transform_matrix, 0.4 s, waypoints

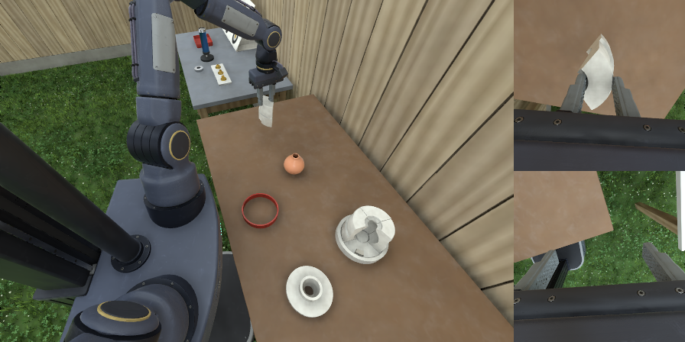R 375 -423 256, 0 0 -100, 0 -100 0, 110. L 351 516 175, 0 1 -100, -93 -38 0, 34. Base. Camera 265 -208 681, 4 61 -79, 100 -8 -2
right matrix: 1.000 0.000 -0.002 0.375 0.000 -1.000 -0.001 -0.423 -0.002 0.001 -1.000 0.256; gripper: 0.110
left matrix: 0.376 -0.927 0.000 0.351 -0.927 -0.376 0.006 0.516 -0.005 -0.002 -1.000 0.175; gripper: 0.034
base: 0.000 0.000 0.000

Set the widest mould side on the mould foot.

right matrix: 1.000 0.000 -0.001 0.375 0.000 -1.000 0.001 -0.423 -0.001 -0.001 -1.000 0.256
left matrix: 0.541 -0.841 -0.003 0.374 -0.841 -0.541 0.005 0.373 -0.006 0.000 -1.000 0.207; gripper: 0.028
